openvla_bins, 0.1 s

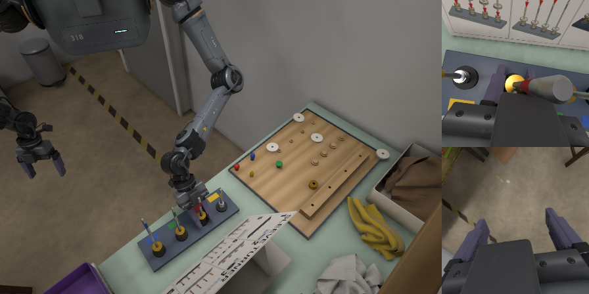R -609 90 981, 4 81 58, -100 7 -3, 94. L -55 231 895, 39 88 28, -79 48 -38, 32. Base. Camera 1632, -2 -64 -77

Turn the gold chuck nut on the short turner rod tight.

128 128 128 128 128 128 255 122 124 132 128 128 128 86 128 128 128
